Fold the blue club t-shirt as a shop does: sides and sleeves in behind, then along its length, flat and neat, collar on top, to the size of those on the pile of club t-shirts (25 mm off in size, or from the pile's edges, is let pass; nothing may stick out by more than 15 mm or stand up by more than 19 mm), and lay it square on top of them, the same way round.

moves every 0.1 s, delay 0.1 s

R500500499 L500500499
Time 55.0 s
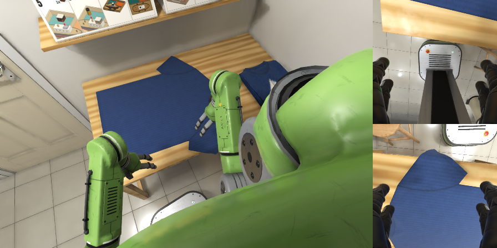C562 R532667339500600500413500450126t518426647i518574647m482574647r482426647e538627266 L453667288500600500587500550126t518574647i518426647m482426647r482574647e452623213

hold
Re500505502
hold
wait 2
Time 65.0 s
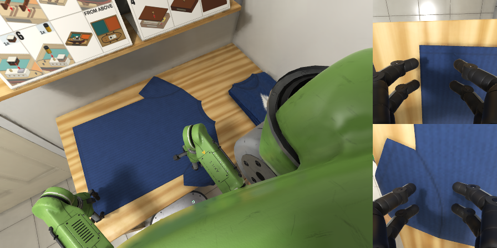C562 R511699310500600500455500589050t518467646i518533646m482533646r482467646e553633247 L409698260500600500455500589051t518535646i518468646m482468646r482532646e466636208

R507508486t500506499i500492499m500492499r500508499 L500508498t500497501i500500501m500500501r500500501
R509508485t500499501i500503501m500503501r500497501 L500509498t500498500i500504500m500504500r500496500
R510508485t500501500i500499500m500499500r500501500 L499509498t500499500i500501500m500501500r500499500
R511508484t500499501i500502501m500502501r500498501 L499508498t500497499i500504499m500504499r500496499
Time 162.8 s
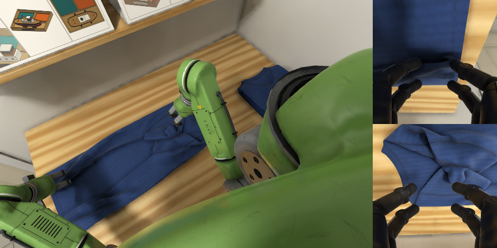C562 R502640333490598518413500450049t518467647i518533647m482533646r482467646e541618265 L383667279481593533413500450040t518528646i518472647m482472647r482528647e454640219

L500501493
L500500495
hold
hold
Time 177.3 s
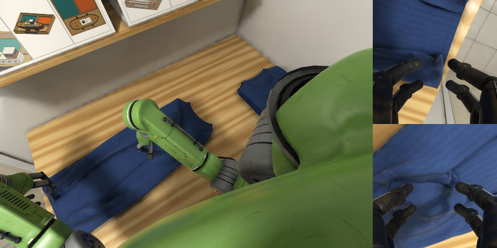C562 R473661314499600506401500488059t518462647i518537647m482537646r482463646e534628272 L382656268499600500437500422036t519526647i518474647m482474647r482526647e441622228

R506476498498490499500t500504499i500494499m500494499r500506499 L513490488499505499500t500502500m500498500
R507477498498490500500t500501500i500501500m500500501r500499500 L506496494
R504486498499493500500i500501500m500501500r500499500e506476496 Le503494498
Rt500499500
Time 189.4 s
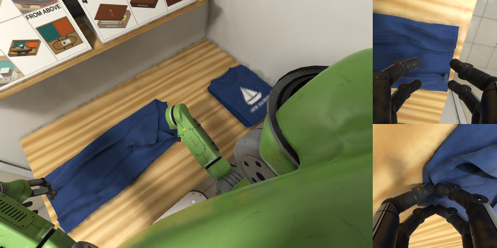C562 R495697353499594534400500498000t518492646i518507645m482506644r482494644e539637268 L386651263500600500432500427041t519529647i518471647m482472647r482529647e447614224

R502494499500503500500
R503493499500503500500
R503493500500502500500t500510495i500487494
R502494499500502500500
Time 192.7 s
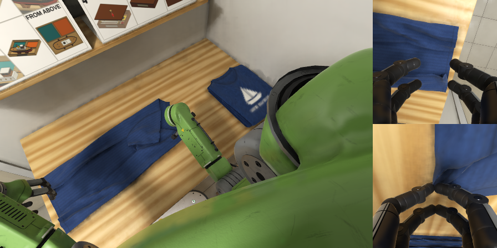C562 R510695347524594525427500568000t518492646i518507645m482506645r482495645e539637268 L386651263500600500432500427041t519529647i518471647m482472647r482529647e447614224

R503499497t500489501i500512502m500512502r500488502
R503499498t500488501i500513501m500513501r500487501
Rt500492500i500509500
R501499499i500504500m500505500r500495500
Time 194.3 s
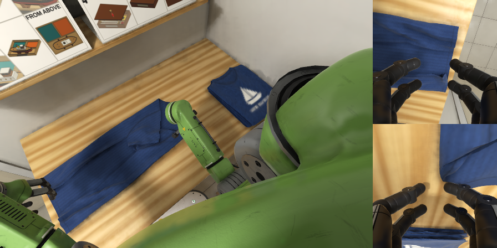C562 R511689346524594525427500568025t518479646i518521646m482521646r482479646e540635267 L386651263500600500432500427041t519529647i518471647m482472647r482529647e447614224

R471478498500491501500 L502509493503501503500i500499500r500501500
R471479499499491502500t500498500i500502500r500498500 L502509493503501503500
R471481499499491502500 L501509493503501503500t500499500
R470483499499491501500m500501500 L501509493503502503500i500502500m500502500r500498500
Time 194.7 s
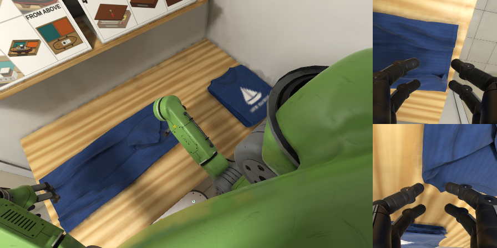C562 R498679346518595528418499557030t518477646i518523646m482523646r482477646e537634271 L387655261495600505431500428045t519530647i518470647m482470647r482530647e450620222

R469486498499491501500i500501500r500499500 L502509493503502503500i500501500m500501500r500499500
R469489498499490502500t500499500i500501500m500502500r500499500 L502509493503501503500i500502500m500502500r500498500
R468491499500489501500m500501500 L502509494503501503500i500500499m500500499r500500499
R467493498500489500500t500499500i500501500m500501500r500499500 L502509494503501503500t500499500r500499500
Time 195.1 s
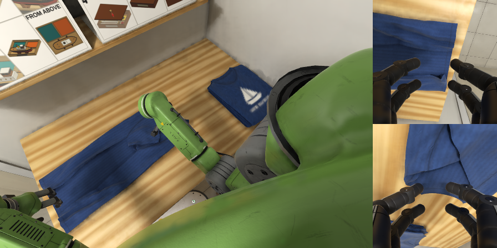C562 R484674346512595529410498544032t518476646i518524647m482524646r482476647e531632276 L387659258491599509429500430042t519529647i518471647m482471647r482529647e455625219

R466493498501489500500e484494509 L502509493503501503500
R465494498501488500500t500499500i500501500m500501500r500499500e484493508 L502509493503502503500i500501500m500501500
R465494498501488500500i500501500 L502509493503502503500i500501501m500501501
R465494498500488500500t500499500i500501500m500501500r500499500 L502509493503501503500t500499500
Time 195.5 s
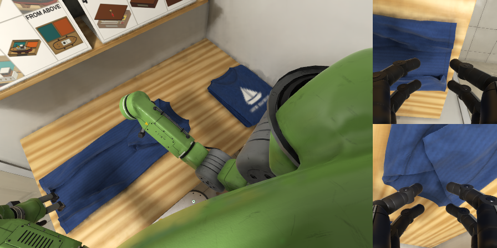C562 R470672346509595531405499530033t518475646i518525647m482525646r482475647e524630280 L387663256488598514427500431042t519529647i518471646m482471646r482528647e460629217

R501499499500500500500i500501500m500501500r500499500 L501499499500500500500
hold
hold
hold
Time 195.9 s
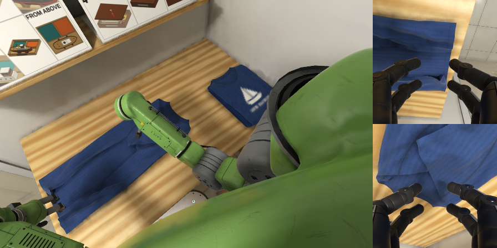C562 R466671346508594532403499526035t518474646i518526647m482526646r482474647e522629281 L387664255487598515427500432040t519528647i518472647m482472647r482528647e462629216

R501500500
L500500500
hold
L501500501 B500500501
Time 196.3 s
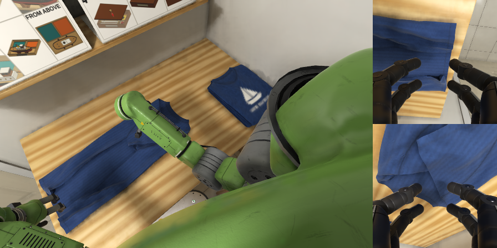C562 R466671346508594532403499526035t518474646i518526647m482526646r482474647e522629281 L387664255487598515427500432040t519528647i518472647m482472647r482528647e461629216

L502499501500501500500 B501500503
L502499502 B501499505
L502499503500501500500 B501499506
L502499504500502500500 B501499507
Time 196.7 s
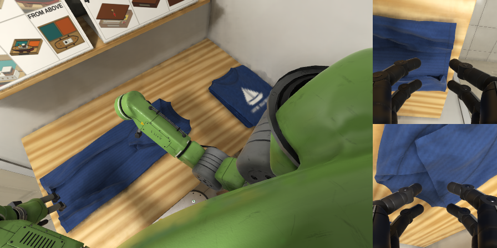C562 R466671346508594532403499526035t518474646i518526647m482526646r482474647e522629281 L388664257487598515426500432040t519528647i518472647m482472647r482528647e461629216

L503499505 B502499509
L503500505500502500500 B502498510
L502500506500503500500 B502498511
L503499507501503500500 B502498513
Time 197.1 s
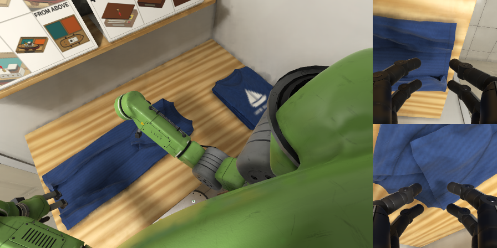C562 R466671346508594532403499526035t518474646i518526647m482526646r482474647e522629282 L388664259487598515425500434040t519528647i518472647m482472647r482528647e460629216

L504499508501503500500 B503498514
L504499508500503500500 B503498515
L504499509500503500500 B503498516
L504499509500503501500 B503497517
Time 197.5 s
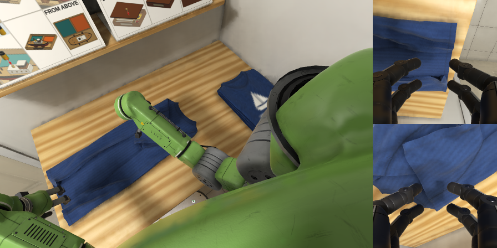C562 R466671346508594532403499526035t518474646i518526647m482526646r482474647e522629281 L390664263488598516421500438040t519528647i518472647m482472647r482528647e459630216

L504500510500504500500 B503497518
L505499511501504500500 B504497519
L506499511501504500500 B504497520
L506500511500504500500 B504497521
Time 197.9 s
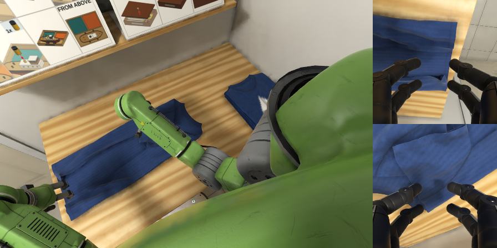C562 R466671346508594532403499526035t518474646i518526647m482526646r482474647e522629281 L391664268489598517418500443040t519528647i518472647m482472647r482528647e458630217

L506500511500505500500 B504497522
L506499511500505500500 B504497523
L507499512500505500500 B504496523
L508499512501505500500 B504496523
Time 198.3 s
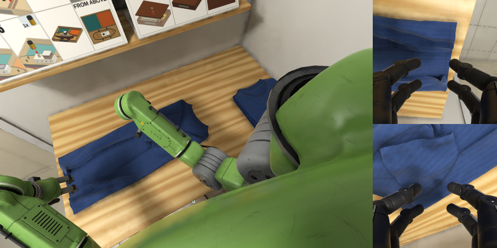C562 R466671346508594532403499526035t518474646i518526647m482526646r482474647e522629281 L394664273490598517414500449040t519528647i518472647m482472647r482528647e456630217

L508499512501504500500 B505497523
L508499513500504500500 B505497524
L508500513500505500500 B505496525
L508500512500506500500 B504496525
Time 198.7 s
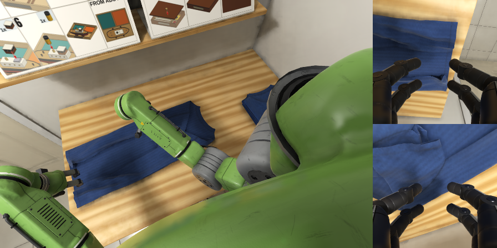C562 R466671346508594532403499526035t518474646i518526647m482526646r482474647e521629281 L396664278491598518411500454040t519528647i518472647m482472647r482528647e455630218

L509499512501505500500 B504496524
L509499512501505500500 B505496524
L510499511500505500500 B505497524
L510499512500505500500 B504497524
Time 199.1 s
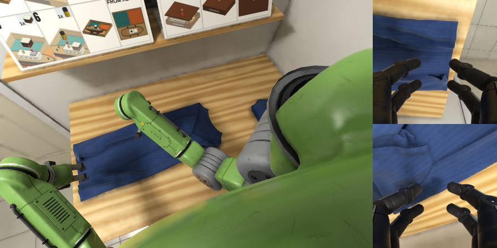C562 R466671346508594532403499526035t518474646i518526647m482526646r482474647e522629281 L401664284492598519407500462040t519528647i518472647m482472647r482528647e453630219

L509500511500505500500 B504496524
L509500510500505499500 B505496524
L510499510501505499500 B505497523
L509499511501505500500 B504497523
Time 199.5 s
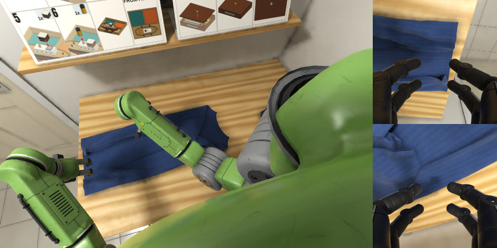C562 R466671346508594532403499526035t518474646i518526647m482526646r482474647e522629281 L405664289494598519405500469040t519528647i518472647m482472647r482528647e452630221

L509499510500504500500 B504497522
L509499508500504500500 B504497521
L509499508501504500500 B504497520
L509500508501504500500 B504497520
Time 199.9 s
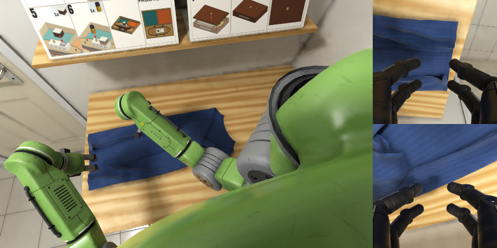C562 R466671346508594532403499526035t518474646i518526647m482526646r482474647e522629281 L409664294496598519403500476040t519528647i518472647m482472647r482528647e451630222

L509499508500504500500 B503497519
L509499507500504500500 B503497518
L508499506500503500500 B503497516
L508500506500503500500 B503498515
